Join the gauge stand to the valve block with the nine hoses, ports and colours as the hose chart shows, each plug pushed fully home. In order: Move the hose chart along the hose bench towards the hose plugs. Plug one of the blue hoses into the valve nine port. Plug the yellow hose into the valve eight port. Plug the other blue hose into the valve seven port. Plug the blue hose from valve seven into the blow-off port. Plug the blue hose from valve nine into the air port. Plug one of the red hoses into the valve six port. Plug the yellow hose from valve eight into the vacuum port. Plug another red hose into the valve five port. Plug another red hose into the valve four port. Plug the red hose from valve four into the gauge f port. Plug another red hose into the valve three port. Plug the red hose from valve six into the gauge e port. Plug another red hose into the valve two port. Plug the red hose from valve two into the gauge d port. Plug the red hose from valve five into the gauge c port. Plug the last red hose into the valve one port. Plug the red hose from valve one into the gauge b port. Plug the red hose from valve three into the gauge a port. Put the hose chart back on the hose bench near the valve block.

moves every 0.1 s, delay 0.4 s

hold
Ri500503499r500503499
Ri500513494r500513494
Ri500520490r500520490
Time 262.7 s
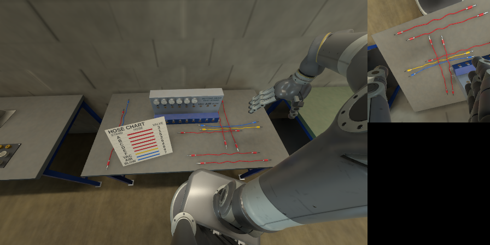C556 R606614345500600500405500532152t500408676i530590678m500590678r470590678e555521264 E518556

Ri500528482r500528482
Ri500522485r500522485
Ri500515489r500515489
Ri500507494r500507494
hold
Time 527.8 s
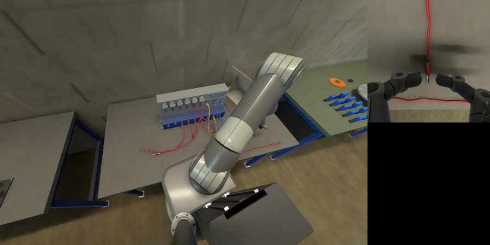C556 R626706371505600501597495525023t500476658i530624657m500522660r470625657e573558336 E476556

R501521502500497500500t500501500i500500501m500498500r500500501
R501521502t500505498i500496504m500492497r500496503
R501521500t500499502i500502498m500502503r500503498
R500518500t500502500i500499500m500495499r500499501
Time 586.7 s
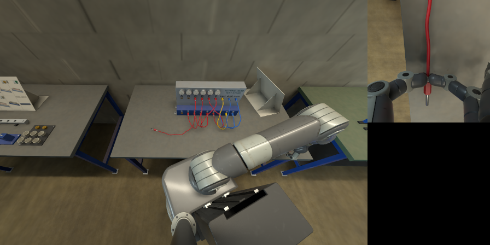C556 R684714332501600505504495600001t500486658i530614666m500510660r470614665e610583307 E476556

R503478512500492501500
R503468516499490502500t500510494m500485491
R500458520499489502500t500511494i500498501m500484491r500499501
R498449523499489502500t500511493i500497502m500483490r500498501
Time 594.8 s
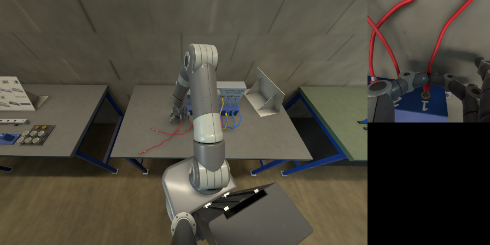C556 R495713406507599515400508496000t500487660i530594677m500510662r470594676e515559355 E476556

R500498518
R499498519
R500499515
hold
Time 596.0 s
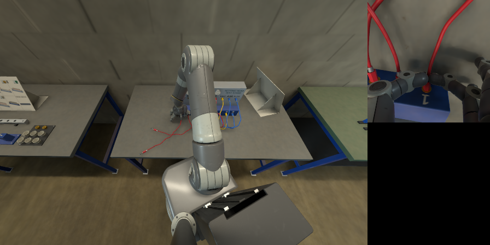C556 R496714411508598518401509495000t500487660i530594677m500510662r470594676e512560355 E476556

Rt500497498i500522487m500503497r500521487
Rt500494498i500521486m500507498r500524484
Rt500494498i500516489m500508499r500519486
Rt500494499i500511492
Rt500495500i500507494m500502500
Rt500498501
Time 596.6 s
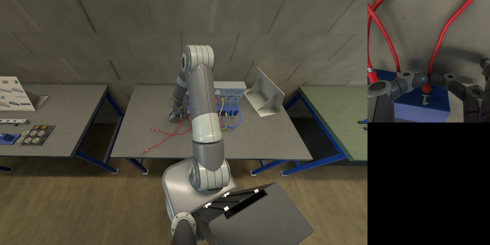C556 R496714411508598518401509495001t500486659i530606670m500510661r470606671e512560355 E476556

R500499499t500500501
R500496499i500503497
R499493498t500501500i500503497
R499489498t500501500i500503497
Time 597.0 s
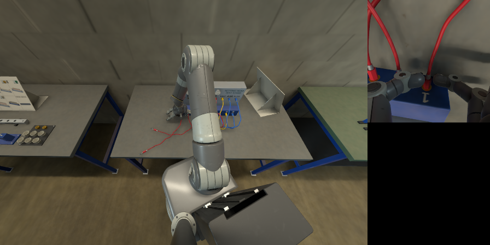C556 R496714412508598519401509495014t500480657i530624658m500518660r470624657e512560355 E476556

R497486493499498500500
R493483486499494500500i500503497
R486481479498489500500t500495500i500506494m500505501
R480478473498484500500
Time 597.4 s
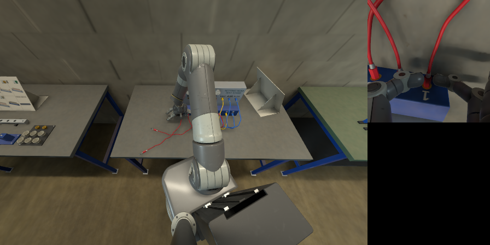C556 R495712411508598519401509494014t500480658i530620661m500517659r470624657e512559354 E476556

R476477469497480500500
R472477465496477500500t500498500m500502500
R469481463496475500500
R467485461496474500500
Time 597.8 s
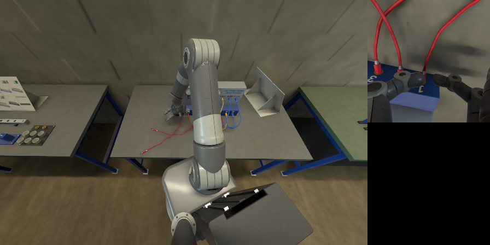C556 R492705405506598518402509485014t500480658i530618663m500518660r470624657e514552349 E476556

R467489461496474499500
R467492461496473499500
R467495461496473499500
R467498462497473499500e496501501
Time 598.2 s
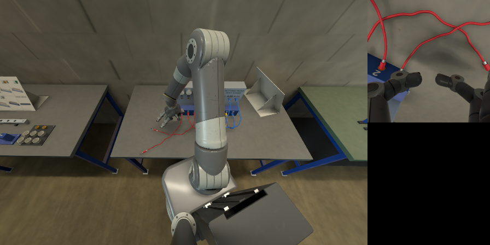C556 R479695390500599515412508452023t500476658i530619662m500522660r470624657e516544341 E476556

R467501462497473499500e492504504
R468503461497473499500
R467505462497473499500
R468508463497473499500
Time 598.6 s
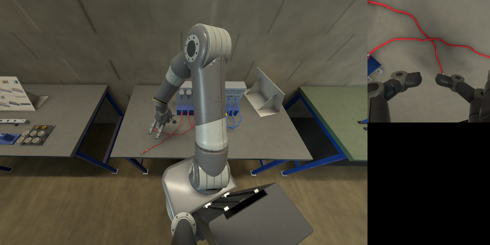C556 R465691373497600509439506421023t500476658i530619662m500522660r470624657e515541337 E476556

R469511466497472499500
R469514469496471499500
R473516474496473499500
R477517480497476499500
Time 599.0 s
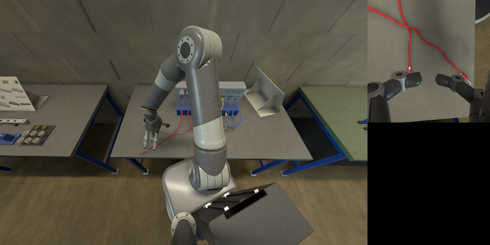C556 R450692356497600504478503403023t500476658i530619662m500522660r470624657e509543339 E476556

R482515485498480498500
R486513489499484498500
R490511493499488499500
R494509495499492499500
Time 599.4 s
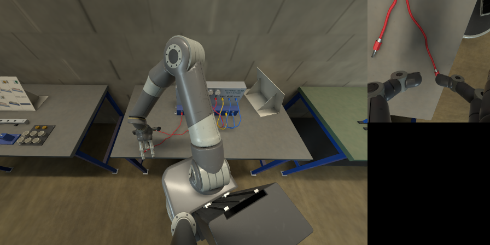C556 R437698342498600498521498402023t500476658i530619662m500522660r470624657e499551344 E476556

R497505498500495500500
R499502499
hold
hold
